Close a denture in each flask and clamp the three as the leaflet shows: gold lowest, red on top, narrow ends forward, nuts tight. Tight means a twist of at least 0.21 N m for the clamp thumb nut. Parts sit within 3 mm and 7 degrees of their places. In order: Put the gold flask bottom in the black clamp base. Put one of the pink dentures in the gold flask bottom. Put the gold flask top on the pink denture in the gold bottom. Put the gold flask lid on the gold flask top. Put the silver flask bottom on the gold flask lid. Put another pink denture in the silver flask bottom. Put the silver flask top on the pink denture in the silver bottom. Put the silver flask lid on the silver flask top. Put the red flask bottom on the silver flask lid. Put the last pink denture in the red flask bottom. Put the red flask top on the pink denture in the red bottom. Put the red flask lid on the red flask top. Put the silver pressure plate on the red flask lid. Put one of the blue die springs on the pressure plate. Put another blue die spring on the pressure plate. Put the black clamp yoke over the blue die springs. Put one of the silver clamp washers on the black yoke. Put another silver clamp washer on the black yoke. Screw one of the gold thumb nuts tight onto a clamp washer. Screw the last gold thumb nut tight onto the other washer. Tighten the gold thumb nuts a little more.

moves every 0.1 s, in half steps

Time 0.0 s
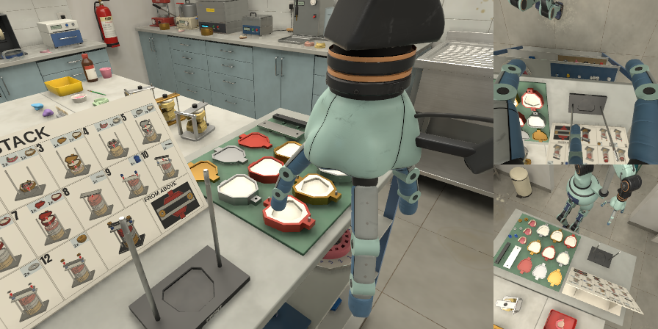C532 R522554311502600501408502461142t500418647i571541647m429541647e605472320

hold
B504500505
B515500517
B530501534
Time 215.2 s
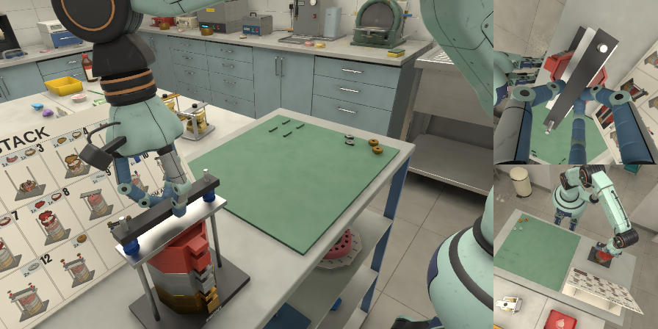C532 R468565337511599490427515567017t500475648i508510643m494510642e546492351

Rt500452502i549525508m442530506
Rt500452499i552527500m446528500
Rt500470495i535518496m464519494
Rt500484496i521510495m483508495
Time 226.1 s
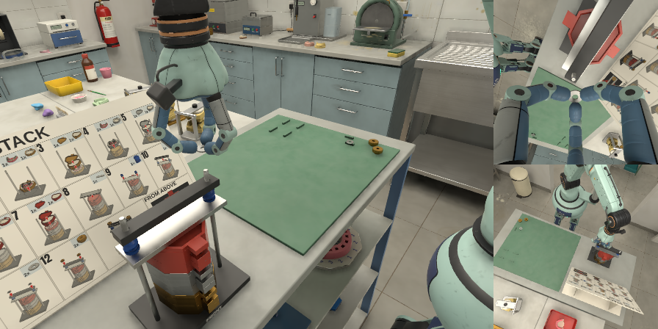C532 R480552351501600500424500565016t500483632i513507632m486508633e566478356

R436490415500458500500
R436500417500458502500
R437506420498458502500
R444512429498464500500
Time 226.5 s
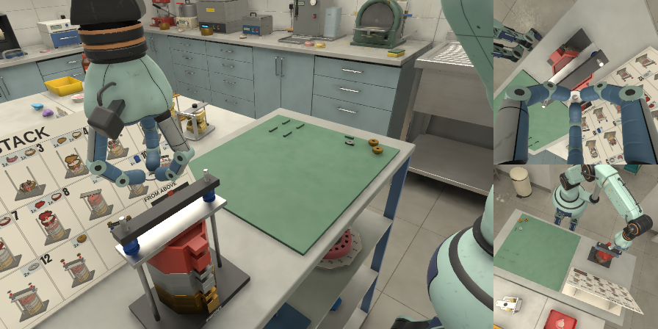C532 R465551331501600500406501534016t500483632i513507632m486508633e551488348

R451518441500470500500
R465524459500478502500i496497497m504497498
R479526475498488502500
R491520489t500502499i496498497m503498498
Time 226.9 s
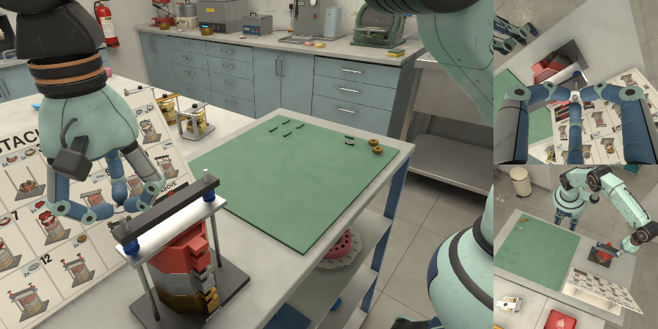C532 R458556322501600500402501521016t500483632i513507632m486507633e543496342

R497514496500498500500i497498497
Ri497498498
R500502500
R500500500500500502500
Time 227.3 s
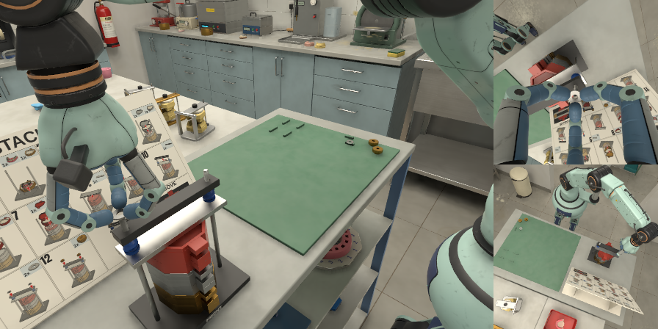C532 R458558322501600500402501520016t500483632i513507632m486507633e542497341

hold
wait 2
R498502502
R498506502
R500510502
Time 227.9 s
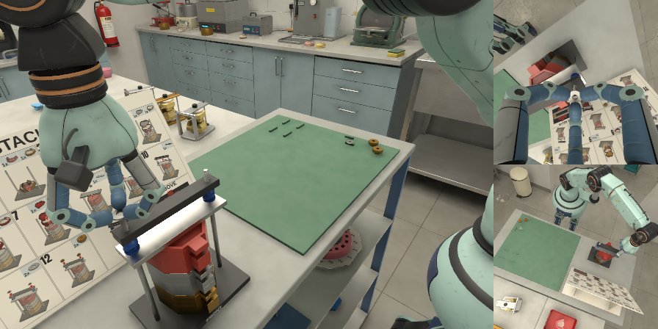C532 R458558322500600500402500520016t500483632i513507632m486507633e542497341

R500510500
R500510500
R500512500
R500512500
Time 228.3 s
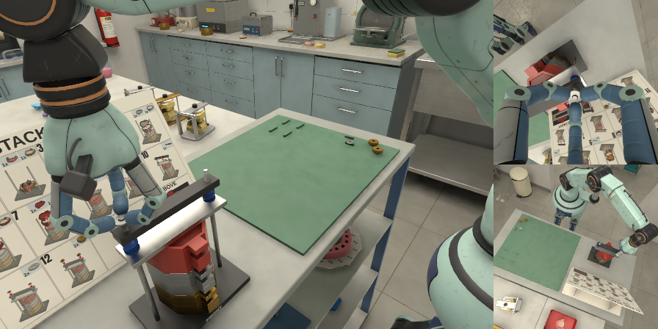C532 R458561322500600500402500520016t500483632i513507632m486507633e542497342

R500512500
R500512500
R500510500
R500510500
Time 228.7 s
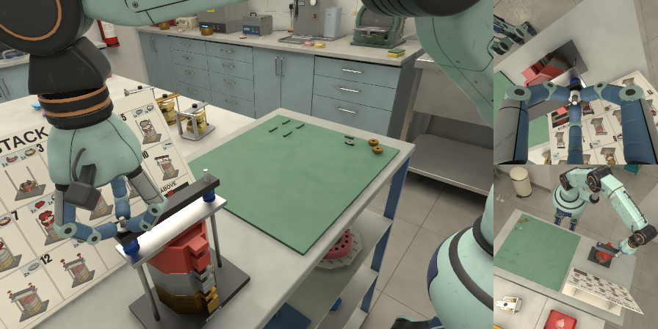C532 R458563322500600500402500520016t500483632i513507632m486507633e542497342

R500510500
hold
hold
Rt500502499i498499498m502499499
R500500500t500501500i499500500m501500500
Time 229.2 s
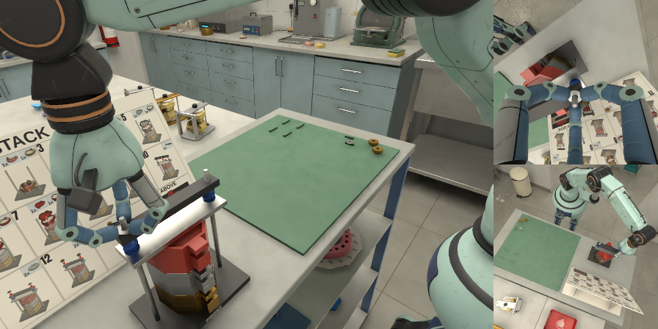C532 R458564322500600500402500520016t500483632i514507632m486507633e542497342

Rt500499500i501501500m499501500
R500498502t500496500i503502500m497502500
R500490502t500494500i506503500m494503500
R500478500t500494500i506504500m494504500
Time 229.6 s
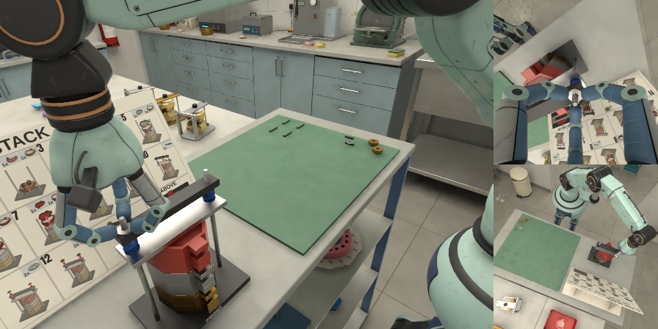C532 R458563323500600500402500520022t500480632i516509632m484509633e542497342

R500462500
R505448505502502498500
R518436520502508500500
R533436540500514500500
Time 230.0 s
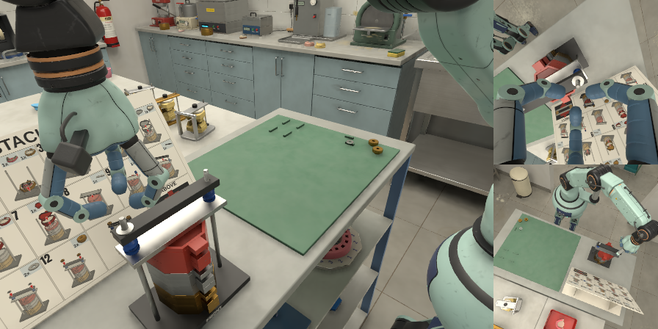C532 R459553324500600501403500522031t500476632i520512632m479512633e544495342

R553460563498520500500i501500500
R563492578500524500500
R566512583500526498500
R567520581500526498500
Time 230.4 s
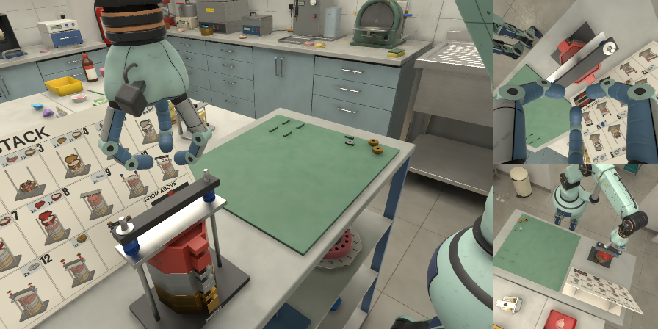C532 R472549340500600500408500539032t500476632i521512632m479512633e558483351

R565526579500526500500
R567530579500526500500
R567530579500526498500
R563530576502526498500
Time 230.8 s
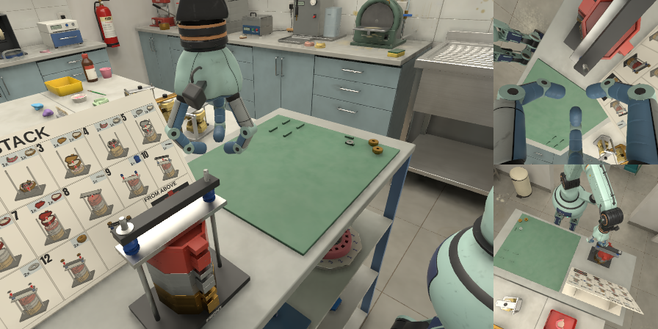C532 R486555357500600500417500556032t500476632i521512632m479512633e571475358

R561532576502526500500
R563534576500524500500
R563534578500524500500
R563532580502526498500
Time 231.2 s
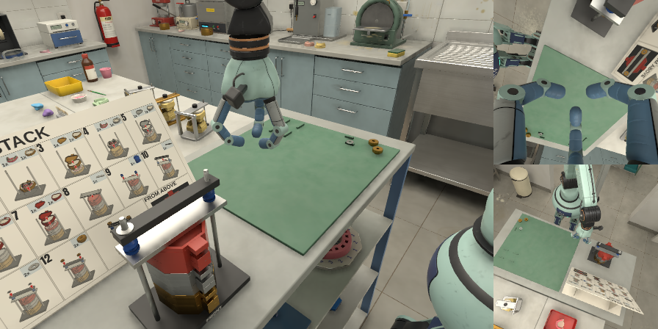C532 R498562372500600500428500569032t500476632i521512632m479512633e581471362

R563534580502526498500
R563532578502526500500
R563530576502526500500
R565530579500526498500
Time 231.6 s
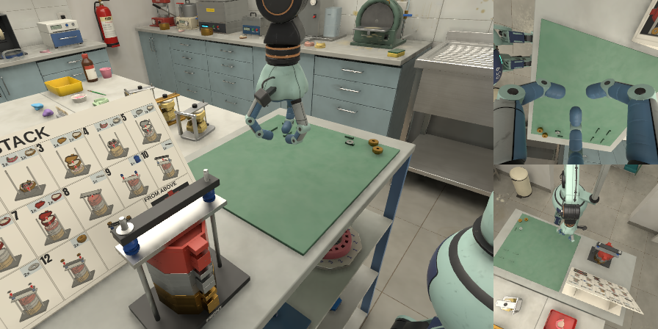C532 R514570391500600500445500584032t500476632i521512632m479512633e588470364

R563530580500524498500
R563530580502524498500
R561530576502526500500
R563532578502526500500
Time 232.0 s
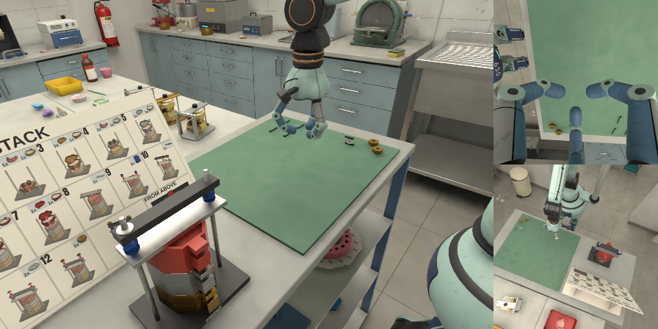C532 R526576407500600500460500591032t500476632i521512632m479512633e590470367

R567532581502526498500
R565532581502526498500
R563534578502526498500
R563536576502524498500
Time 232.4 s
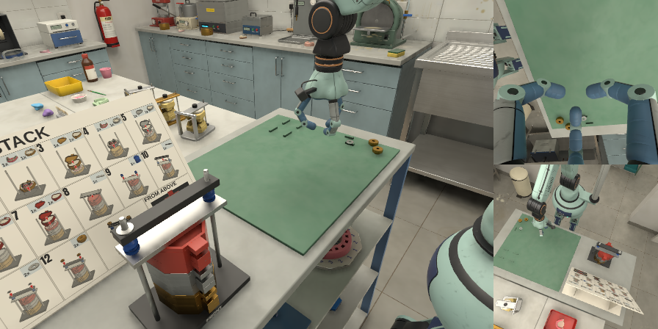C532 R542584426500600500481500598032t500476632i521512632m479512633e589471373

R561532578502524500500
R561528578500524500500
R561530578500526498500
R563532580502526498500
